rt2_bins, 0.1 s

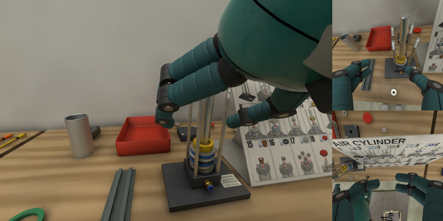R 442 -379 306, 0 0 -100, 0 -100 0, 29, tips 0 -24 129, 12 22 130, -12 22 130. L 343 -85 186, 74 11 -66, -1 -98 -19, 74, tips 0 46 145, 12 -45 147, -12 -45 147. Base. Head -9 17. Camera 200 -14 240, 94 -14 -30, -15 -99 0

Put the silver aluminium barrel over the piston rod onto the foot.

0 128 128 128 128 128 128 197 128 128 128 128 128 128 128 128 128 135 141 133 126 140 129 104 128 128 128 128 128 128 128 128 128 128 128 128 128 128
